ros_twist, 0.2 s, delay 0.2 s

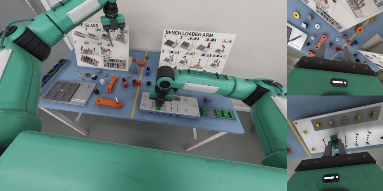R 443 -32 43, 0 0 -100, 0 -100 0, 21. L 713 245 243, 0 0 -100, 44 -90 0, 60. Base. Camera 129 11 548, 58 8 -81, 14 -99 0

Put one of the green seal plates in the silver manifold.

right_twist: {linear: {x: 0.000, y: 0.000, z: -0.002}, angular: {x: 0.00, y: -0.01, z: 0.04}}
right_gripper: {position: 0.011}
left_twist: {linear: {x: 0.000, y: 0.000, z: 0.000}, angular: {x: 0.00, y: 0.00, z: 0.00}}
left_gripper: {position: 0.060}
cmd_vel: {linear: {x: 0.000, y: 0.000}, angular: {z: 0.00}}
